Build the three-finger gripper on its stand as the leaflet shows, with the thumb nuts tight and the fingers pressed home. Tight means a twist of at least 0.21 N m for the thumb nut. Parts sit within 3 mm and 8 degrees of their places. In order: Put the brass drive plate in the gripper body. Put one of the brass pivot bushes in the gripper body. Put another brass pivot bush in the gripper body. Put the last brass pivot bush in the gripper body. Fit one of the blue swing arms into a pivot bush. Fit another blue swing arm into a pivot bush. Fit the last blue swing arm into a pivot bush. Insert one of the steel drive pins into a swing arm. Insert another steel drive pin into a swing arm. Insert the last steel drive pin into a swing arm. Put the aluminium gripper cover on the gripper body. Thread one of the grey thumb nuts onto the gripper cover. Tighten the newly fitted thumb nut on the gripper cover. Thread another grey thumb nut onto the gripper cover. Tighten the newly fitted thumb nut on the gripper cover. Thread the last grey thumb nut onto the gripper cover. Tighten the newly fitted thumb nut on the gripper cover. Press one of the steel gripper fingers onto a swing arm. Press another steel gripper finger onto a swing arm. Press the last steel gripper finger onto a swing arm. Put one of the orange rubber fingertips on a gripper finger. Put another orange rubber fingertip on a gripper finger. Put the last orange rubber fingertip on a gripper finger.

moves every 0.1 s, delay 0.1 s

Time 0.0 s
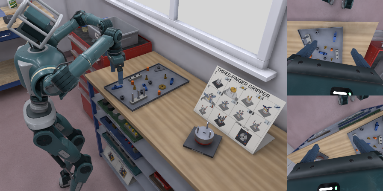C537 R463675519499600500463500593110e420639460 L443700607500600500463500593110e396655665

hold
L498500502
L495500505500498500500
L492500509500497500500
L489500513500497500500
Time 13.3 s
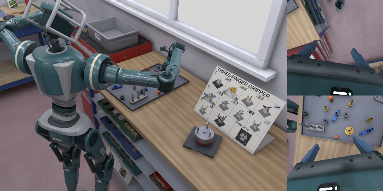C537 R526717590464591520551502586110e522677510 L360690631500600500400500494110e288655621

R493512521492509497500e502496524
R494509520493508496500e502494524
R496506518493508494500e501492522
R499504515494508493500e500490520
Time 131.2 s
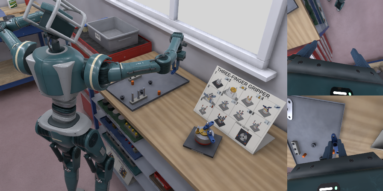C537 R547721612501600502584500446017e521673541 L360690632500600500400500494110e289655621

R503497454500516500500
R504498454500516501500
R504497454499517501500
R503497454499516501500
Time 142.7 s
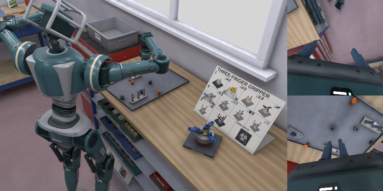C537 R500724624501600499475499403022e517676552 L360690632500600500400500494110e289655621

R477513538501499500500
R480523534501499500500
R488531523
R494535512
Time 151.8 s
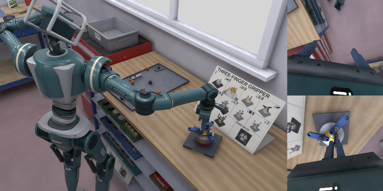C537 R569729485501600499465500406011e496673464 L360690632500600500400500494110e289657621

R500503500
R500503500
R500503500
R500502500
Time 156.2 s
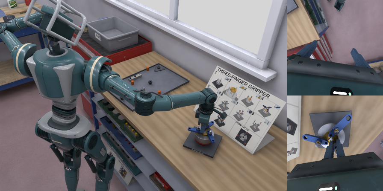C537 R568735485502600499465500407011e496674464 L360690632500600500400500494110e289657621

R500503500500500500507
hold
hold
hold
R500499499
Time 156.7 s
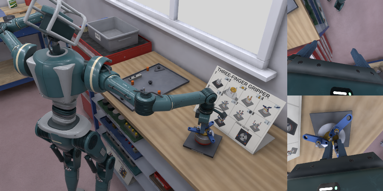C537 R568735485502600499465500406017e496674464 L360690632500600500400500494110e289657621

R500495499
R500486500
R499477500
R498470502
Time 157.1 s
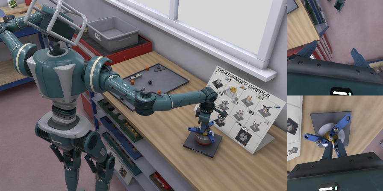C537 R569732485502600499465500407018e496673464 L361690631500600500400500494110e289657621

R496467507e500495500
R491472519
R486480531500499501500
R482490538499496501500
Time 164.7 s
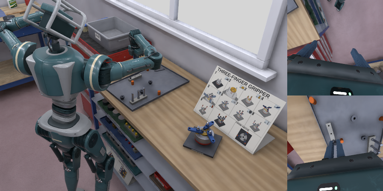C537 R484725635502600500560499420010e511679564 L360690632500600500400500494110e289655621

R528494460
R528496460500499500500
R528496461
R529496461499499500500
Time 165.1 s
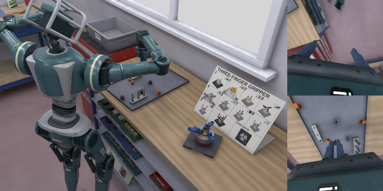C537 R497719617501600501561500421010e520677546 L360690632500600500400500494110e289655621

R529496461
R528496461
R527496461500499500500
R527496461
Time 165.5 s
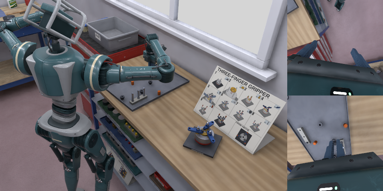C537 R510718599501600500562500421010e523676526 L360690632500600500400500494110e289655621

R526497461500499500500
R527497460
R527496459499499500500
R527496458
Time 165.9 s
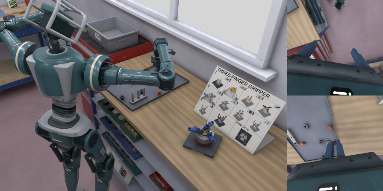C537 R522716581501600501563500422010e522673507 L360690632500600500400500494110e289655621

R527497459
R526498460500499500500
R526497459e486497468
R526497458
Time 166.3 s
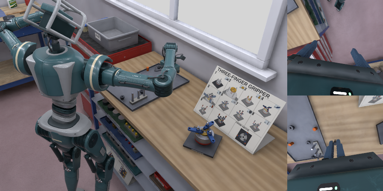C537 R533715563501600501564500423011e516670490 L360690632500600500400500494110e289655621

R526497458
R526497457500499499500
R524497457e485499478
R522497458499499500500
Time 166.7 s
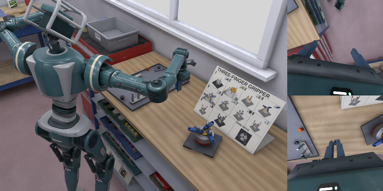C537 R543713546501600501564500424011e509668478 L360690632500600500400500494110e289655621

R522498458499499500500
R522498457
R522497457500499500500
R523496457
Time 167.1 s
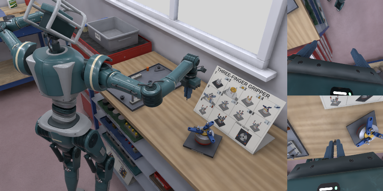C537 R555712524501600501566500425011e503668470 L360690632500600500400500494110e289655621

R524496458e495501494
R524497458 Le500500500
R524502458500499499500e499500499
R522509461
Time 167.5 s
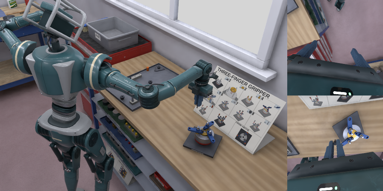C537 R565711505501600501566501425011e501668468 L360690632500600500400500494110e288655621

R516521472
R509532485
R505531494
R502525499
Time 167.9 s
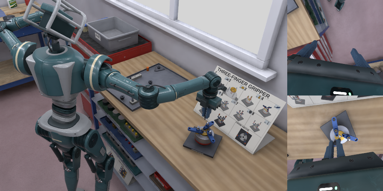C537 R572719492501600501567500426011e501668468 L360690632500600500400500494110e289655621

R500517500
R500510500500500500500e500505500
R500505500
hold
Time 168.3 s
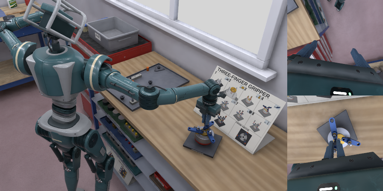C537 R572728492501600501567500426011e501670468 L360690632500600500400500494110e289655621

hold
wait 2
R500500499
hold
R500501499
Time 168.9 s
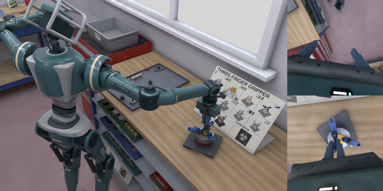C537 R572728492501600501567500426011e501670468 L360690632500600500400500494110e289655621

hold
R500502500
R500503500
R500503500
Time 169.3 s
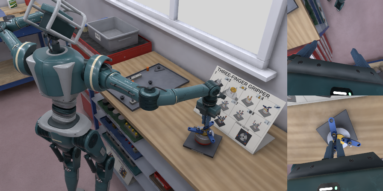C537 R572729491501600501567500426011e501670468 L360690632500600500400500494110e289655621

R500502500
R500502500
hold
R500501500
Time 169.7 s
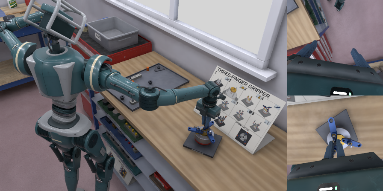C537 R572730491501600501567500426011e501671468 L360690632500600500400500494110e289655621

R500502500
hold
R500501500
R500502500
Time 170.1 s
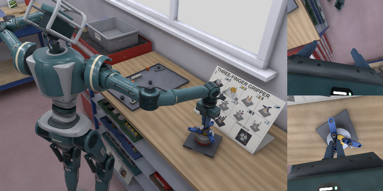C537 R572730491501600501567500426011e501671468 L360690632500600500400500494110e289655621

R500502500
R500502500
R499503500
R499503499
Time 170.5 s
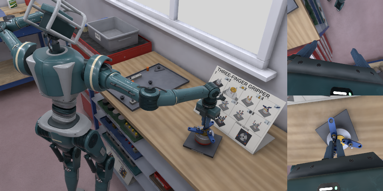C537 R572731491501600501567500426011e501671468 L360690632500600500400500494110e289655621

R500503499
R500503500
R499503500
R499504500
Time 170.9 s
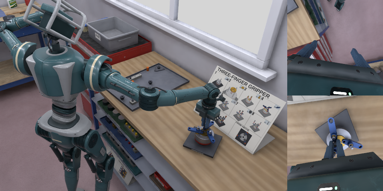C537 R572732491501600501567500426011e501671468 L360690632500600500400500494110e289655621

R500505500
R500506500
R500505500
R500502500
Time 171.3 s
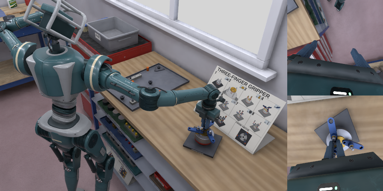C537 R572734491501600501567500426011e501671468 L360690632500600500400500494110e289655621

R500503500
R500504500
R500505500
R500506500
R501501500
R500501500
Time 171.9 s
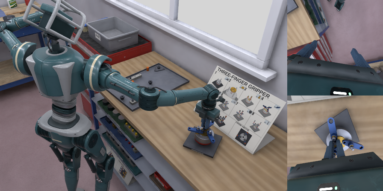C537 R572734491502600501567499426011e501671468 L360690632500600500400500494110e289655621

R500501500
hold
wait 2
R499501500500500500514
R499500500500500500505
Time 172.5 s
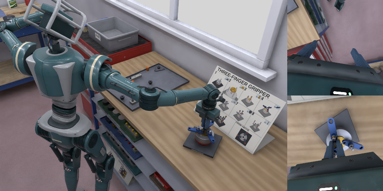C537 R572734491501600501567500426011e501671468 L360690632500600500400500494110e289655621

hold
hold
hold
hold
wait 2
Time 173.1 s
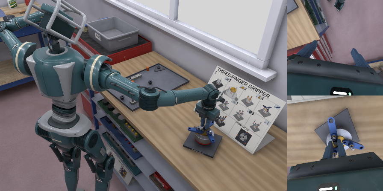C537 R572734491501600501567500426016e501671468 L360690632500600500400500494110e289655621

R500496500
R500492500
R500485500
R500477501
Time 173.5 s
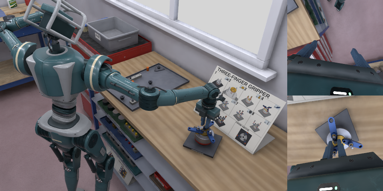C537 R572732491501600501567500426016e501670468 L360690632500600500400500494110e289655621

R497469504
R494466510
R487474522500499500500e498498499
R480484533500498501500 Le500500500
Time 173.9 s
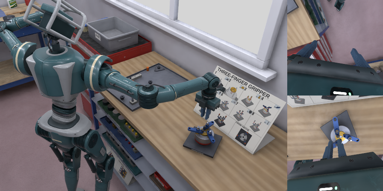C537 R570718495502600501567500426016e500667467 L360690632500600500400500494110e289655621

R476492538500495501500e499501498
R474499540500493500500
R474504541500492500500
R475504541500492501506
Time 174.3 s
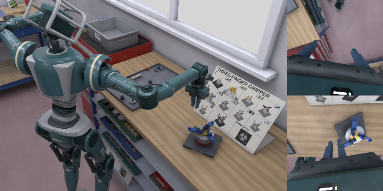C537 R559715512502600500573499432016e499667467 L360690631500600500400500494110e289655621

R475502542500492501500
R474501541501492500500e509504509
R473501541501491500500
R473502541500491501500
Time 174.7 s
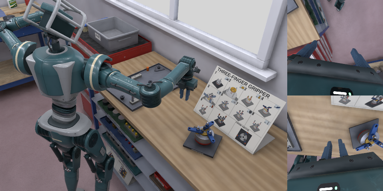C537 R548716530501600501581499442022e502668470 L360690632500600500400500494110e289655621

R473503541500492501500
R473503541500492500500e515505520
R474503541500492500500
R474502542501492501500
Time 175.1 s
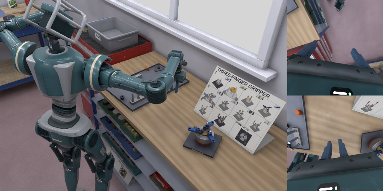C537 R536717549501600500588499453022e509669477 L360690632500600500400500494110e289655621

R474502541501491501500
R473503540500491500500
R472503541500492500500
R472503540500492500500
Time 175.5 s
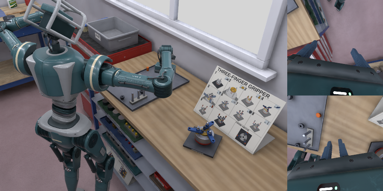C537 R524718567501600501594500465022e516671491 L360690632500600500400500494110e289655621

R473504539500492500500
R473504538501492500500
R472503538501492500500
R471502538500492500500e504504544
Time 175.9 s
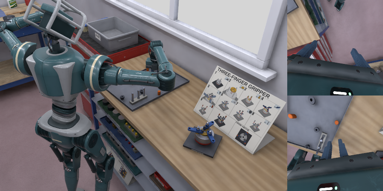C537 R512720585501600501597500477022e522674509 L360690632500600500400500494110e289655621

R470501537500491500500
R470502537500491500500
R469503537500492500500e496504545
R468503537501492501500
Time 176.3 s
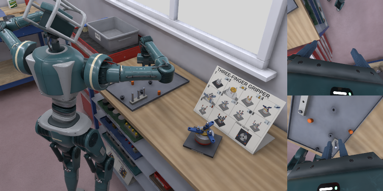C537 R499721602500600500599500490022e523677529 L360690631500600500400500494110e288654621

R469502536501492500500
R469502536501492500500
R469504537500492500500
R470507538500492500500
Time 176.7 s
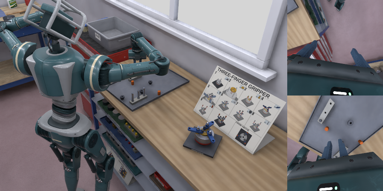C537 R487722616500600501600500501022e518678549 L360690632500600500400500494110e289655621

R473517535501493500500
R478527528501494500500
R487534517
R495537507
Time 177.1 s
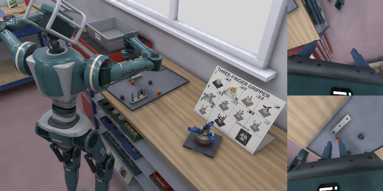C537 R474731632500600501599500512022e510682565 L360690632500600500400500494110e289655621

R500533501
R501526499
R501517499
R501510500
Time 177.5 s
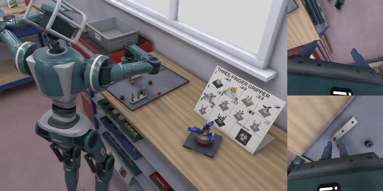C537 R474743633500600501599500512022e508688566 L360690632500600500400500494110e289655621

R501505500
R500502500
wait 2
R499500500
R499502500
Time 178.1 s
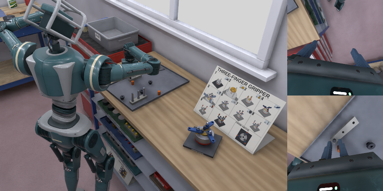C537 R474746633500600501599500512022e508689566 L360690632500600500400500494110e289655621

R498504501
R498506501
R499507500
R499507500
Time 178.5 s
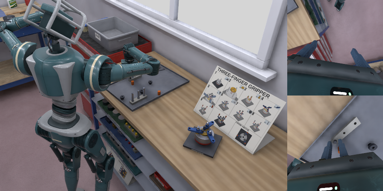C537 R473748633500600501599500512022e507690566 L360690632500600500400500494110e289655621

R499506500
R500504500
hold
hold
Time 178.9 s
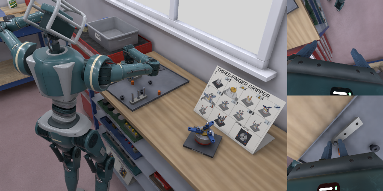C537 R473750633500600501599500512022e507691567 L360690632500600500400500494110e289655621

R500500500500500500478
hold
hold
hold
